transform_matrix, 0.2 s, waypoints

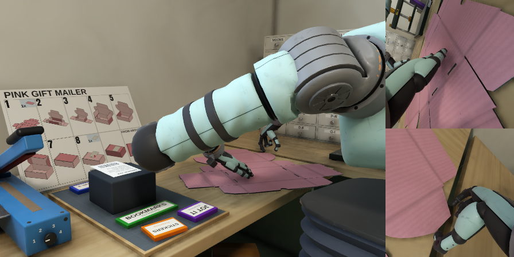R 620 -286 816, -29 4 -96, 95 -13 -29, 39, tips 13 4 97, 12 75 97, 5 37 62. L 495 45 789, 27 -8 -96, 19 98 -3, 24, tips 47 -87 63, 22 -120 81, 4 -128 86. Base. Camera -206 660 1118, 81 -56 -17, -57 -82 1
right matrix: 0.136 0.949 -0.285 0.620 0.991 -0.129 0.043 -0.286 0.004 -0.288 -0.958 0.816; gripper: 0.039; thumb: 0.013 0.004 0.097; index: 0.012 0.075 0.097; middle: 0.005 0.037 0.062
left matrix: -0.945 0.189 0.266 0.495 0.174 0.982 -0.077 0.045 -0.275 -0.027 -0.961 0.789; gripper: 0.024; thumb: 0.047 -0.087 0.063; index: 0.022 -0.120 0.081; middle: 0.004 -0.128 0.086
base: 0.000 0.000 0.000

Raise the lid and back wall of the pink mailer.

right matrix: 0.136 0.949 -0.284 0.620 0.991 -0.129 0.042 -0.286 0.003 -0.287 -0.958 0.809; thumb: 0.012 0.004 0.097; index: 0.013 0.075 0.097; middle: 0.005 0.036 0.062
left matrix: -0.944 0.187 0.271 0.496 0.180 0.982 -0.052 0.047 -0.276 0.000 -0.961 0.784; gripper: 0.010; index: 0.023 -0.112 0.089; middle: 0.005 -0.126 0.089
